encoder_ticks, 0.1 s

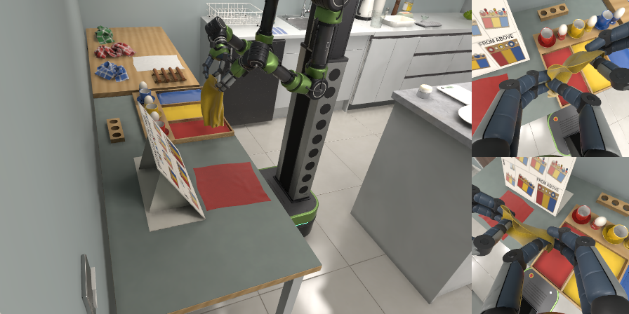R joints -18 0 124 53 -94 70, 480 42 1091, 54 46 -71, 64 -76 0, 0, tips 0 -7 146, 12 4 147, -12 6 148. L joints 7 -8 134 57 -106 70, 463 129 1085, 58 -27 -77, -43 -90 0, 0, tips 0 4 141, 12 -6 144, -12 -8 145. Torso joints 726. Base. Camera 915 1342 1685, -34 -73 -60, -93 36 8
1838,2043,3458,2652,973,2848,0,0,-7,146,12,4,147,-12,6,148,2125,1952,3567,2695,840,2840,0,0,4,141,12,-6,144,-12,-8,145,726,0,0,2048

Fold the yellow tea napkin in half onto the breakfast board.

1837,2043,3459,2652,973,2849,1,0,21,129,12,-17,136,-12,-19,135,2127,1952,3567,2696,839,2839,0,0,-10,133,12,6,138,-12,7,138,726,-3,-54,2048
